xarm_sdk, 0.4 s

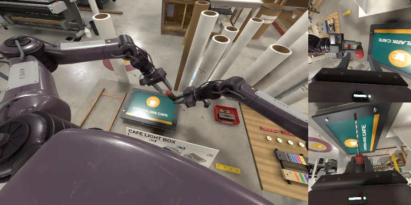R 488 42 1106, -6 70 -71, -100 -8 0, 27. L 481 113 1180, 5 -66 -75, -7 75 -66, 55. Base. Head 23 57. Camera 121 28 1620, 49 21 -84, 39 -92 0
right.set_servo_cartesian([487.9, 42.1, 1106.0, 179.6, 45.0, -85.7])
right.set_gripper_position(206)
left.set_servo_cartesian([481.5, 112.8, 1179.9, -138.9, -0.3, -175.2])
left.set_gripper_position(428)
base.move(0.0, 0.0, 0.0)
head.move(22.9, 57.3)

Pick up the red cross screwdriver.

right.set_servo_cartesian([488.1, 41.8, 1106.2, 179.6, 45.1, -85.7])
right.set_gripper_position(0)
left.set_servo_cartesian([485.0, 81.5, 1143.4, -138.8, -0.3, -175.1])
